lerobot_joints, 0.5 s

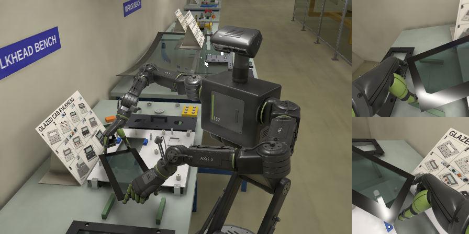R joints 76 92 -84 128 60 -48 71, 420 -336 109, 9 33 -94, 96 -29 -1, 65, tips 15 -10 124, 14 98 126, 7 43 74, -10 41 66, -21 40 59. L joints 92 27 -100 95 66 -46 70, 537 -27 109, -10 -32 -94, -95 30 0, 67, tips 8 8 123, 15 -105 124, 6 -43 74, -10 -40 66, -22 -39 60. Torso joints 429. Base. Camera 1075 712 846, -63 -65 -43, -71 70 -1
{"right_j1.pos": 75.9, "right_j2.pos": 92.0, "right_j3.pos": -84.5, "right_j4.pos": 127.8, "right_j5.pos": 60.2, "right_j6.pos": -48.2, "right_j7.pos": 70.6, "right_grip.pos": 68, "right_thumb_x.pos": 15.1, "right_thumb_y.pos": -9.6, "right_thumb_z.pos": 123.8, "right_index_x.pos": 14.5, "right_index_y.pos": 98.4, "right_index_z.pos": 125.5, "right_middle_x.pos": 6.6, "right_middle_y.pos": 43.3, "right_middle_z.pos": 73.7, "right_ring_x.pos": -10.1, "right_ring_y.pos": 40.6, "right_ring_z.pos": 66.0, "right_little_x.pos": -21.1, "right_little_y.pos": 39.6, "right_little_z.pos": 59.2, "left_j1.pos": 91.9, "left_j2.pos": 26.6, "left_j3.pos": -99.7, "left_j4.pos": 95.3, "left_j5.pos": 65.6, "left_j6.pos": -45.8, "left_j7.pos": 69.7, "left_grip.pos": 70, "left_thumb_x.pos": 8.3, "left_thumb_y.pos": 7.6, "left_thumb_z.pos": 122.9, "left_index_x.pos": 14.8, "left_index_y.pos": -105.4, "left_index_z.pos": 123.7, "left_middle_x.pos": 6.1, "left_middle_y.pos": -43.3, "left_middle_z.pos": 74.4, "left_ring_x.pos": -9.8, "left_ring_y.pos": -40.4, "left_ring_z.pos": 66.3, "left_little_x.pos": -21.5, "left_little_y.pos": -39.2, "left_little_z.pos": 59.5, "t1.pos": 429.1, "forward.pos": 0.0, "left.pos": 0.0, "turn_left.pos": 0.0}

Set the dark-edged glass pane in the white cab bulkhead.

{"right_j1.pos": 75.0, "right_j2.pos": 95.4, "right_j3.pos": -84.8, "right_j4.pos": 134.6, "right_j5.pos": 53.3, "right_j6.pos": -50.9, "right_j7.pos": 80.9, "right_grip.pos": 64, "right_thumb_x.pos": 14.8, "right_thumb_y.pos": -9.1, "right_thumb_z.pos": 123.6, "right_index_x.pos": 21.6, "right_index_y.pos": 90.0, "right_index_z.pos": 127.8, "right_middle_x.pos": 6.7, "right_middle_y.pos": 43.3, "right_middle_z.pos": 73.8, "right_ring_x.pos": -10.1, "right_ring_y.pos": 40.3, "right_ring_z.pos": 65.3, "right_little_x.pos": -21.5, "right_little_y.pos": 39.6, "right_little_z.pos": 58.6, "left_j1.pos": 91.3, "left_j2.pos": 22.2, "left_j3.pos": -98.6, "left_j4.pos": 88.2, "left_j5.pos": 73.5, "left_j6.pos": -43.3, "left_j7.pos": 58.2, "left_grip.pos": 68, "left_thumb_x.pos": 21.7, "left_thumb_y.pos": 5.5, "left_thumb_z.pos": 124.0, "left_index_x.pos": 16.0, "left_index_y.pos": -109.0, "left_index_z.pos": 122.1, "left_middle_x.pos": 6.1, "left_middle_y.pos": -43.2, "left_middle_z.pos": 74.9, "left_ring_x.pos": -9.8, "left_ring_y.pos": -40.4, "left_ring_z.pos": 66.8, "left_little_x.pos": -21.5, "left_little_y.pos": -39.0, "left_little_z.pos": 60.1, "t1.pos": 429.2, "forward.pos": 0.0, "left.pos": 0.1, "turn_left.pos": 0.0}
